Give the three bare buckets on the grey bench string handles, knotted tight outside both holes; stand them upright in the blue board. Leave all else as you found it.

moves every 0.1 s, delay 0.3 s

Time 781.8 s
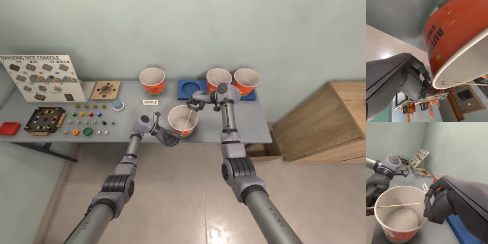C562 R512655355460591486422474556000t514542608i521548609m505545563r488543556l472540551e548622270 L500670317594483472487402515000t513457608i521452609m505455563r488457556l472460551e443635256 E500562

hold
L500501498
L499501498
L499501497
L499501498
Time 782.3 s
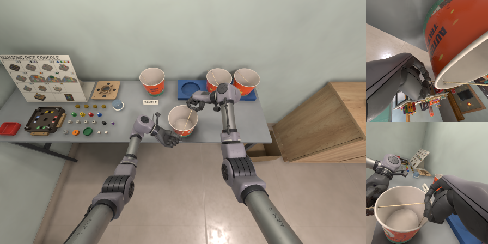C562 R512655355460591486422474556000t514542608i521548609m505545563r488543556l472540551e548622270 L499671317594483472487402515000t513457608i521452609m505455563r488457556l472460551e442636255 E500562

hold
L499501499
hold
hold
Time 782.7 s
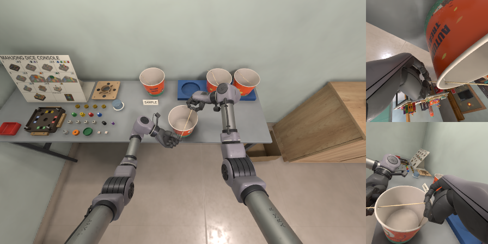C562 R511655355460591486422474556000t514542608i521548609m505545563r488543556l472540551e548622270 L499671316594483472487402515000t513457608i521452609m505455563r488457556l472460551e442636255 E500562

L500500499
L500501499
L499501498
L499501498t504492496
hold
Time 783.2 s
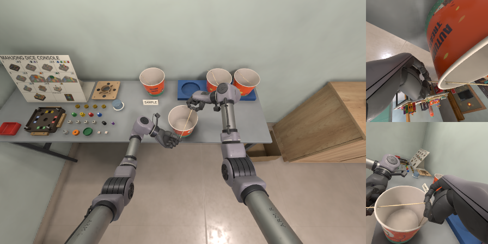C562 R512654355460591487422474556000t514542608i521548609m505545563r488543556l472540551e548622270 L499671316594483472487402516000t513457608i521452609m505455563r488457556l472460551e442637254 E500562

hold
Lt503498499i500501499m500501503r500501503l500501502
Lm500501505r500502505l500501504
Lm500501506r500502506l500501504
Lt503496498i500503498m500500501r500500501l500500501
